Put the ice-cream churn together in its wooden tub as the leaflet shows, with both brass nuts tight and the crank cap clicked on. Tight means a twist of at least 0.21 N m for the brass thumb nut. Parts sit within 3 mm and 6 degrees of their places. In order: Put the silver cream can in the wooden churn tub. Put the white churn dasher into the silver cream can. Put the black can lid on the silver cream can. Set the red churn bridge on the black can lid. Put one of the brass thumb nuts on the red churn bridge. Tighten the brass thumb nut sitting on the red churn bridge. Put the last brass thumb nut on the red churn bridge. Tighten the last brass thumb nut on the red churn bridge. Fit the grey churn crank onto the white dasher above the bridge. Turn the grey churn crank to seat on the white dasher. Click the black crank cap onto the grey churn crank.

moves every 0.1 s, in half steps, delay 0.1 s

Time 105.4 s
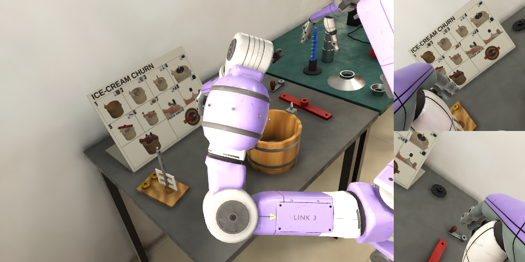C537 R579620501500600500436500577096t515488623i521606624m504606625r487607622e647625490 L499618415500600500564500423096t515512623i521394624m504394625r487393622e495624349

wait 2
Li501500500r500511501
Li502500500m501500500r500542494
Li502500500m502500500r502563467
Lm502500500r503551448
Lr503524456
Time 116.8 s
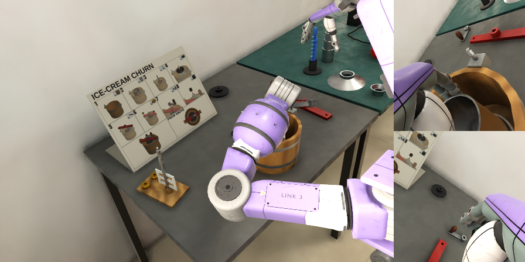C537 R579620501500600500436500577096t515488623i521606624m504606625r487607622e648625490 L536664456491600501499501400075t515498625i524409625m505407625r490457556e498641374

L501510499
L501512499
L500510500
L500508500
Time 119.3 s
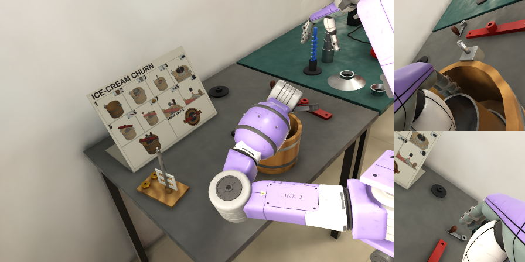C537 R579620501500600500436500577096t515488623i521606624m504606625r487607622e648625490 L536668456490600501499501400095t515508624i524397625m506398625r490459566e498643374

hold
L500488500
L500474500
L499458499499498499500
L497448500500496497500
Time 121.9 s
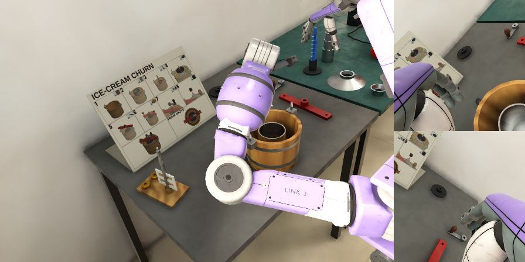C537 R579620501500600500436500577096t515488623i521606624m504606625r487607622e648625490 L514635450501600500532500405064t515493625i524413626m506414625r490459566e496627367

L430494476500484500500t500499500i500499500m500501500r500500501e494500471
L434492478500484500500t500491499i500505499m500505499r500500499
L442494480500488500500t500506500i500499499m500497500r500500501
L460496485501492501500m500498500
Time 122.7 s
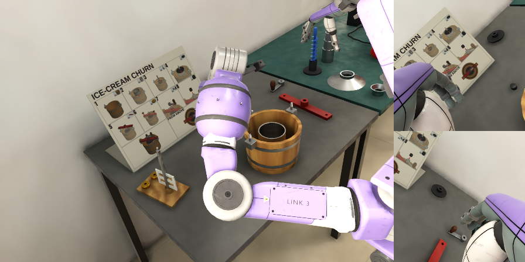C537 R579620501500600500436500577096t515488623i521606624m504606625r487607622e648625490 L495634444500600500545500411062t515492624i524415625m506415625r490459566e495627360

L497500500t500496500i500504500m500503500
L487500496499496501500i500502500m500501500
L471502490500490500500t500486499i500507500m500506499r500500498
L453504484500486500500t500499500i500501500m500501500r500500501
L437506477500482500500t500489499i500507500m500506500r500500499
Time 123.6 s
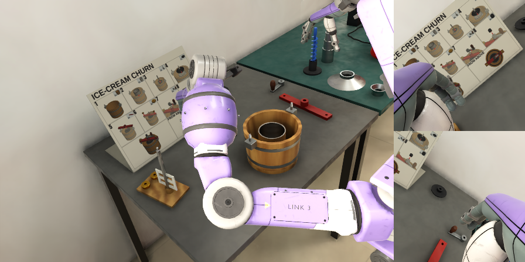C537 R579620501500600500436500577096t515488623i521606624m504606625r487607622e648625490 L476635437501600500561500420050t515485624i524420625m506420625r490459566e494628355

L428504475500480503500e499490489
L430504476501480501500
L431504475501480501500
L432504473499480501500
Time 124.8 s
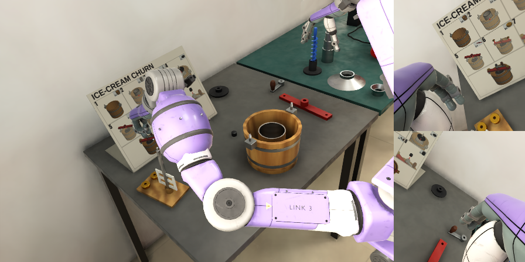C537 R579620501500600500436500577096t515488623i521606624m504606625r487607622e647625490 L450636428500600500579500438051t515486624i524420625m506419625r490459566e494627354

L499520499m500505500
L499534499500498500500t500496500i500505500m500505500
L499542499t500497500i500504500m500505500
L500546497500498500500t500497500i500504500
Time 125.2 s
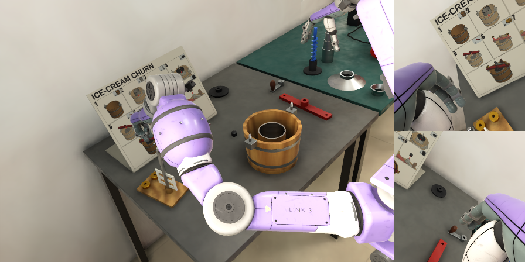C537 R579620501500600500436500577096t515488623i521606624m504606625r487607622e647625490 L449642428500600500579500439040t515481624i524426625m506426625r490459566e494630352

L500546497500496500500i500501500
L501548499t500488498i500505499m500506498r500500498
L500550500t499500500i500500501m500501500r500501500e501516482
L501540501500498500500t500492499i500505500m500504499r500500499
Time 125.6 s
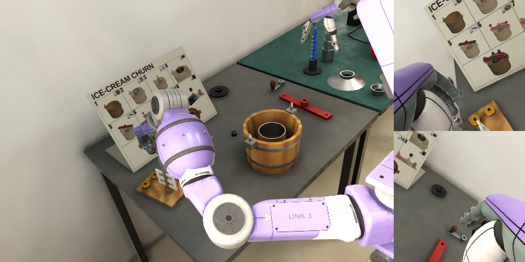C537 R579620501500600500436500577096t515488623i521606624m504606625r487607622e647625490 L449652427500600500580500440028t515474623i524430625m506431624r490459565e494635348

L500528500t500505501i500498500m500497501r500500501
L500516500i500499500
hold
hold
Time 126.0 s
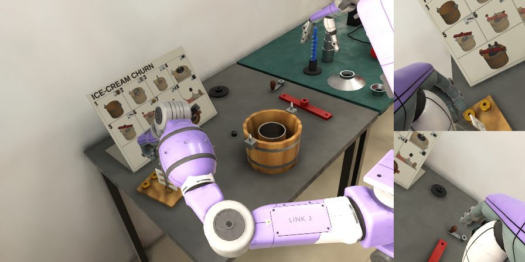C537 R579620501500600500436500577096t515488623i521606624m504606625r487607622e648625490 L449657428500600500581500441032t515477624i524429625m506429625r490460566e494636347

hold
Lt500495500i500505500m500505500
hold
Li500506500m500505500
Lt500496500i500506500m500505500
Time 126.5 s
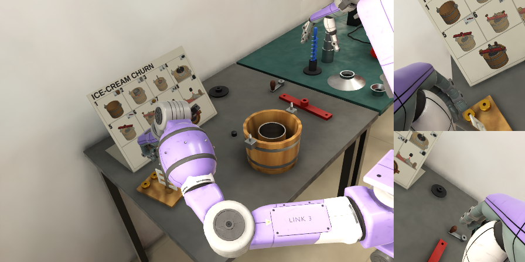C537 R579620501500600500436500577096t515488623i521606624m504606625r487607622e648625490 L449657428500600500581500441025t515474624i524433626m506433625r490460566e494636347

Li500506500m500505500
Lt500497500i500506500m500505500
Lt500496500i500506500m500505500
Li500506500m500505500
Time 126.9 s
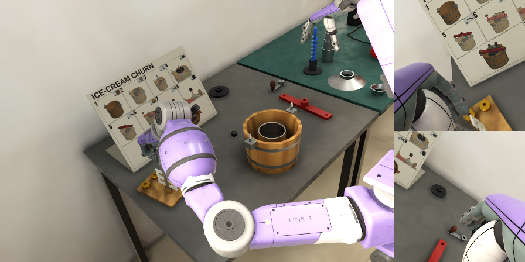C537 R579620501500600500436500577096t515488623i521606624m504606625r487607622e648625490 L449657428500600500581500441014t515470624i524441626m506440625r490460566e494636347

Lt500496500i500506500m500505500
Lt500496501i500506500m500505500
Lt500496500i500505499m500505499
Lt500497499m500502499
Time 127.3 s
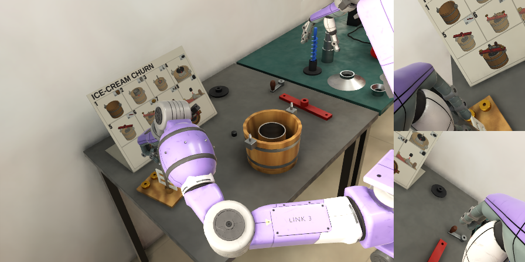C537 R579620501500600500436500577096t515488623i521606624m504606625r487607622e648625490 L449657428500600500581500441005t515467625i524448626m506445626r490460566e494636347

Lt500491497i499504498m500504498r500500498
Lt501484494i498506497m499507496r500500497
Lt501486495i498505498
Li498505498m499508496r500500497
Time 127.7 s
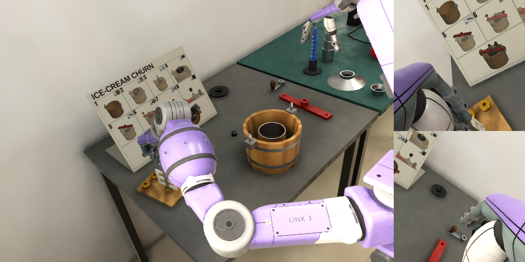C537 R579620501500600500436500577096t515488623i521606624m504606625r487607622e648625490 L449657428500600500581500441001t516464624i523450624m506445625r490460563e494636347

Lr500500497
Lm500509496
Lr500500497
L500496500
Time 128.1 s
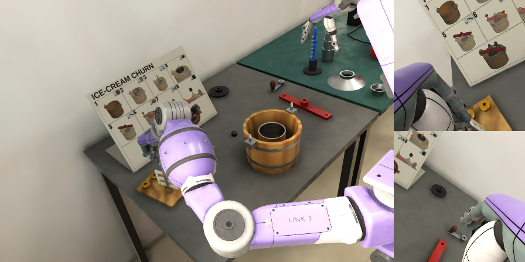C537 R579620501500600500436500577096t515488623i521606624m504606625r487607622e648625490 L449657428500600500581500441001t516464624i523450625m506445625r490460560e494636347

L500490500
L499482501t500488496r500499498
L499476501
L500472500
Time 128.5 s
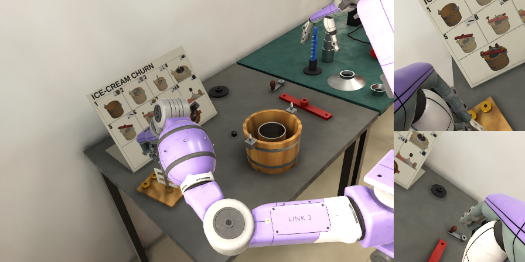C537 R579620501500600500436500577096t515488623i521606624m504606625r487607622e648625490 L449654428500600500581500441001t516464624i523450625m506445625r490459557e494635348

L500470500t500485495r500499499
L500470500t500483494i499506498m499510495
L500470500t500482493i499507497m499511494r499499499
L501474501m499512494
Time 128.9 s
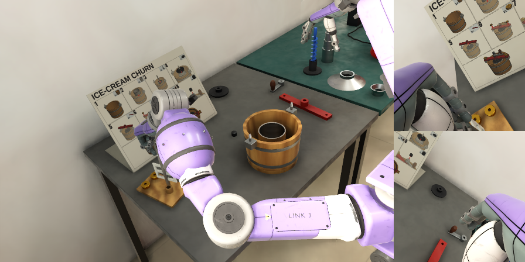C537 R579620501500600500436500577096t515488623i521606624m504606625r487607622e648625490 L449647428500600500581500441000t516463623i523452624m505445626r490458556e494632350

L500480500i498506498
L500488500i498503499r500499500
hold
hold
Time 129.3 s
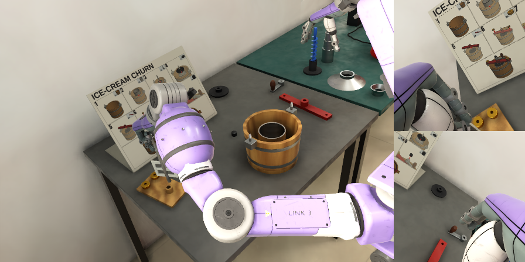C537 R579620501500600500436500577096t515488623i521606624m504606625r487607622e648625490 L449645428500600500581500441000t516462623i523452624m505444626r489457556e494631351

Lt499485494i499504498m501513492
hold
L504496501500504500500m500512494
L511488502500508500500i500502499
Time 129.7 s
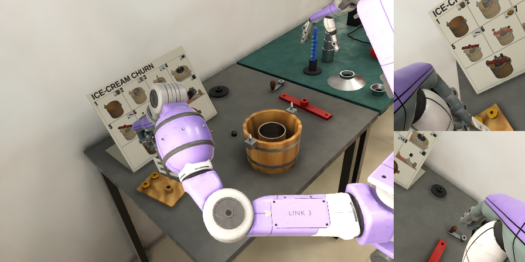C537 R579620501500600500436500577096t515488623i521606624m504606625r487607622e648625490 L449645428500600500580500440000t515462623i522453624m508443626r490457556e494631351

L522478506500514503500
L532470510502522504500i500501500m499516492
L536464511502528504500
L537462510502528504500
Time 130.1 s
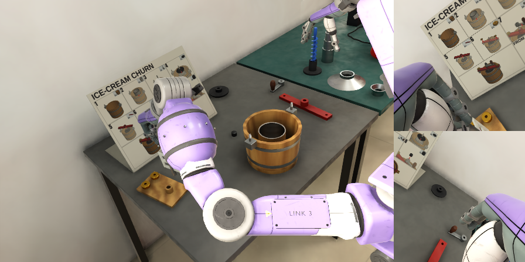C537 R579620501500600500436500577096t515488623i521606624m504606625r487607622e648625490 L455639430497600501570503429000t515462623i523453624m507443626r490457556e494630351

L536464511502528504500m498515493
L536466514503528503500e501484499
L536466514503526503500e501484501
L535462513504526504500i499500500m498517491
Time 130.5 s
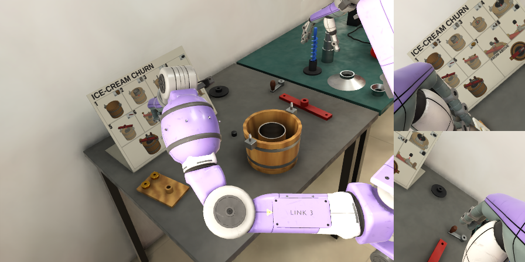C537 R579620501500600500436500577096t515488623i521606624m504606625r487607622e647625490 L463632432495600503555506416000t515462623i523453624m507443627r490457556e494627351

L536462514504528504500
L536466514503528503500t500485495m498516492
L539470514501528501500
L540474515501528501500
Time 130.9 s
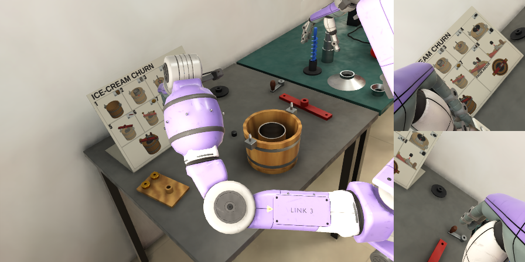C537 R579620501500600500436500577096t515488623i521606624m504606625r487607622e647625490 L471624436493600507536509407000t515462623i523452624m506443626r490457556e495625353

L542482516501526501500m499517490
L545488516503526500500
L549496518501528499500m498515491
L550498519500530500500t501484494i501499501m495517491
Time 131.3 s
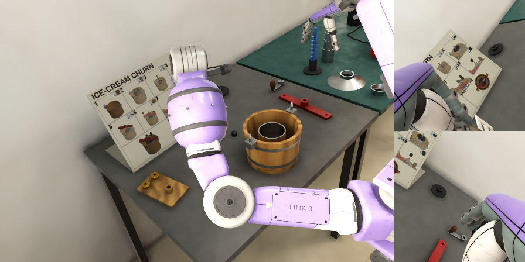C537 R579620501500600500436500577096t515488623i521606624m504606625r487607622e647625490 L481622439494599510516510402000t514462624i522453624m508443626r490457556e495625356

L552498517500528500500
L553498516500528500500i500503499m502517491
L555500517500528500500t499486494i497510496m504509496e502500513
L549500515500528500500
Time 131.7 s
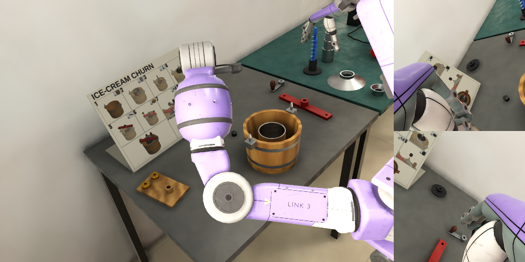C537 R579620501500600500436500577096t515488623i521606624m504606625r487607622e648625490 L492622443496599511495510401000t520458623i525449626m505447625r490457556e495625360

L549500515500528497500
L549500515500528497500
L549500515500526500500
L549500515500528500500
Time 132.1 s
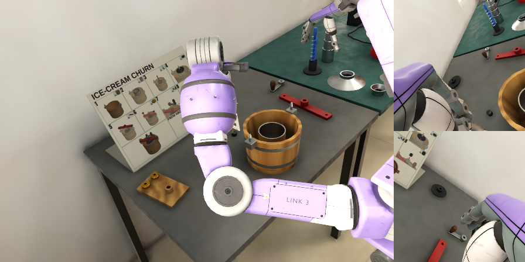C537 R579620501500600500436500577096t515488623i521606624m504606625r487607622e648625490 L503622446498599511475510404000t520458623i525450626m504447625r490457556e496626364

L549498515500528500500
L549498515500528500500
L549500515500528500500
L550500516499528499500
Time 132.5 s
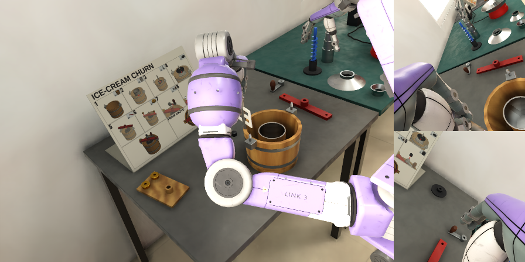C537 R579620501500600500436500577096t515488623i521606624m504606625r487607622e648625490 L515622450501599511453510412000t519458623i525450626m504447625r490457556e497626370

L549500518499528499500
L550500516500528500500e510496531
L549500515501528499500e510496531
L549500515501528499500e511498532
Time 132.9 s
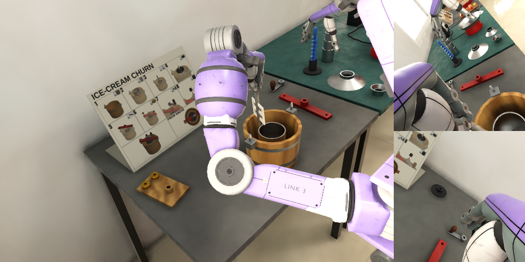C537 R579620501500600500436500577096t515488623i521606624m504606625r487607622e648625490 L524622453503599511438510422000t519458623i525450626m504447625r490457556e499626377

L545510516500526500500e511504529
L542524516500526500500
L532542513500520500500
L516552506500514500500
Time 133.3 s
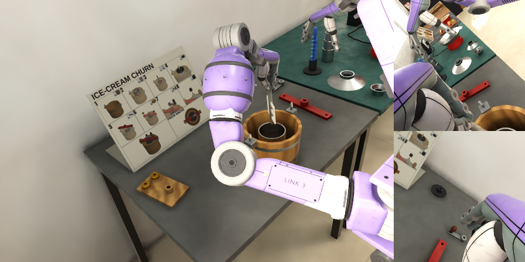C537 R580620501500600500436500577096t515488623i521606624m504606625r487607622e648625490 L533627456505599510425510435000t519458623i525450626m504447625r490457556e501629383

L503550500500508500500
L499540499500506497500
L500524500
L500508500500500500500
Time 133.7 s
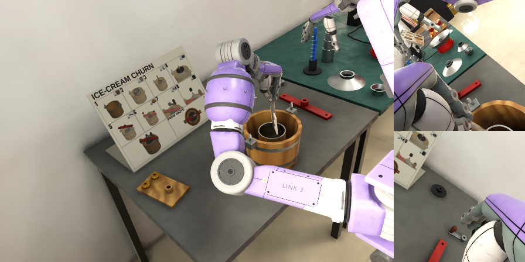C537 R579620501500600500436500577096t515488623i521606624m504606625r487607622e648625490 L533636456506599510422511439000t519458623i525450626m504447625r490457556e500635382

hold
hold
L500500500500502503500
L499500499502504504500
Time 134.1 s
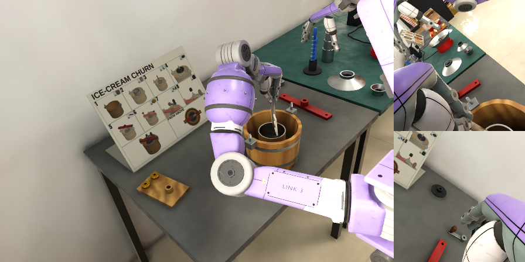C537 R579620501500600500436500577096t515488623i521606624m504606625r487607622e648625490 L533636456505599510421510439000t519458623i525450626m504447625r490457556e500635382

L499502499505508507500
L499504499506510508500
L500512500503512506500
L500520500502512504500
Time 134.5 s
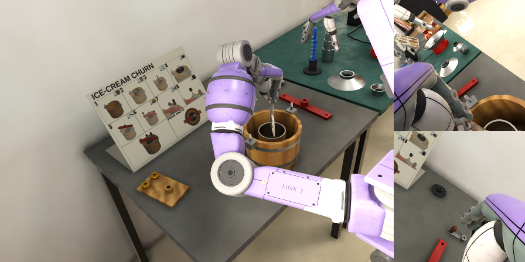C537 R579620501500600500436500577096t515488623i521606624m504606625r487607622e648625490 L533637456501599513417508445000t519458623i525450626m504447625r490457556e500635382

L497528500501514501500
L497532500500514500500
L497532500500514500500
L499532501500514500500
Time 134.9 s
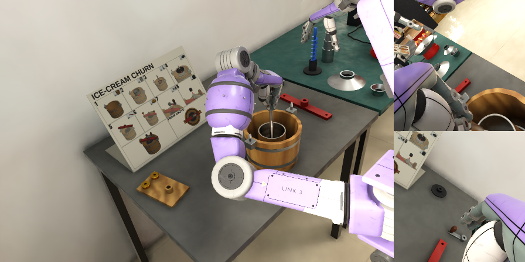C537 R579620501500600500436500577096t515488623i521606624m504606625r487607622e648625490 L532645456502599513411508454000t519458623i525450626m504447625r490457556e501639382

L500532503500514500500
L501532501500514500500
L500526500500510500500
L499518499500508500500
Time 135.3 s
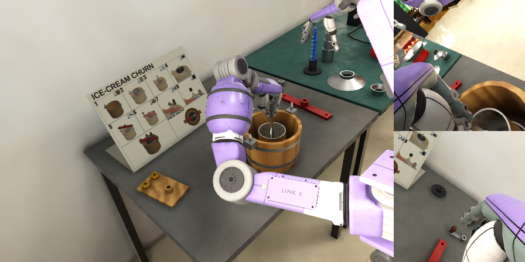C537 R579620501500600500436500577096t515488623i521606624m504606625r487607622e648625490 L532650456503599513408508462000t519458623i525450626m504447625r490457556e501643383

hold
hold
hold
L501500501
L504502501e499498499
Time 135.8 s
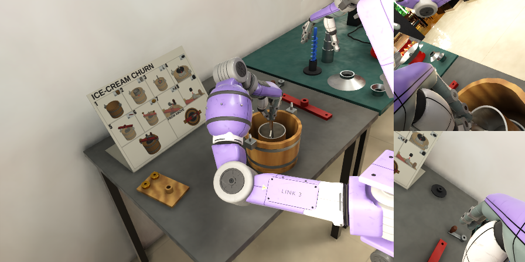C537 R579620501500600500436500577096t515488623i521606624m504606625r487607622e648625490 L532652456503599513407508464000t519458623i525450626m504447625r490457556e501644383

L506506500e497498497
L503506500
L501508499
L500508500
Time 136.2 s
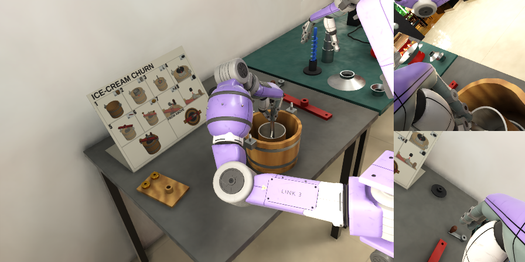C537 R579620501500600500436500577096t515488623i521606624m504606625r487607622e647625490 L533653456503599513407508464000t519458623i525450626m504447625r490457556e501644382

L500510500
L500510500
L500510500
L500508500
